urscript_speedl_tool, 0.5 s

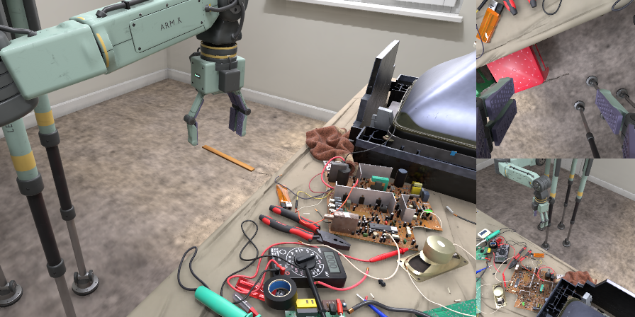R -27 319 632, -1 100 0, -81 -1 -58, 90. Camera 479, 3 51 86, 100 -5 0

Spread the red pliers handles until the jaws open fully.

speedl(in_tool([0.128, -0.065, 0.078, 0.00, -0.02, -0.42]), a=5)
rq_move(82)
